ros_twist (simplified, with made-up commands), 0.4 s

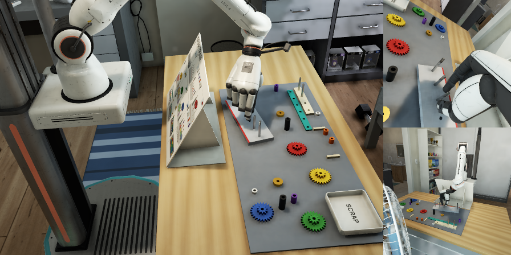R 603 -12 61, -3 -5 -100, -38 -92 6, 9, tips 21 45 176, 22 89 178, 9 62 100, -14 57 87, -30 56 79. Base. Camera 427 -1044 842, -2 78 -63, 100 -3 -7

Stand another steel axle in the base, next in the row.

twist: {linear: {x: 0.022, y: 0.012, z: 0.158}, angular: {x: 0.00, y: 0.00, z: 0.10}}
gripper: {position: 0.011}
thumb: {thumb_x: 0.000, thumb_y: -0.002, thumb_z: 0.001}
index: {index_x: -0.001, index_y: 0.003, index_z: 0.000}
middle: {middle_x: -0.001, middle_y: 0.000, middle_z: 0.005}
ring: {ring_x: 0.000, ring_y: -0.001, ring_z: 0.011}
little: {little_x: 0.000, little_y: 0.003, little_z: 0.008}
cmd_vel: {linear: {x: 0.000, y: 0.000}, angular: {z: 0.000}}
